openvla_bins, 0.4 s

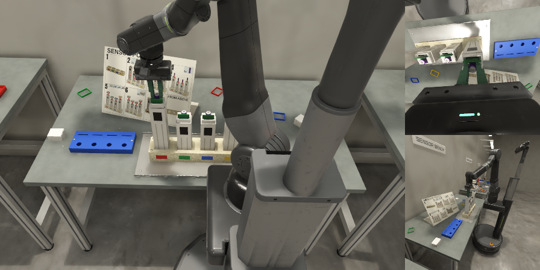R -154 -137 987, 0 70 72, -100 -2 1, 17. Base. Camera 926, 2 -70 -72

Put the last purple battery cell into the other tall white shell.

128 132 133 128 128 128 20 128 128 128
